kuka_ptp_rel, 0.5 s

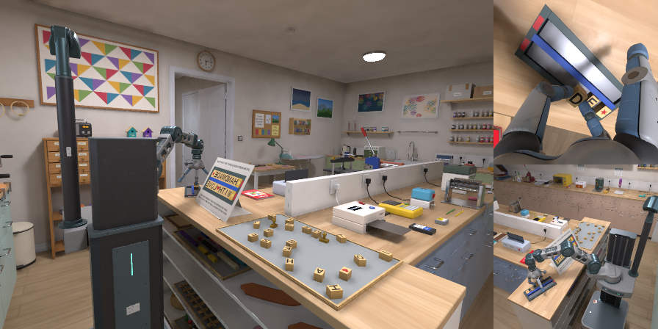R joints 69 -13 42 68 0 71 -30, 386 -556 73, -1 1 -100, 90 -44 -1, 20, tips 0 -19 158, 114 0 147, 0 21 158, -114 0 146. Torso joints 576. Base. Camera -1144 191 417, 78 -61 -13, -61 -79 3

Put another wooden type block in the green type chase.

PTP_REL {A1 0.05, A2 0.07, A3 0.91, A4 -1.00, A5 -0.38, A6 -0.01, A7 -1.82}
GRIP(5.4)
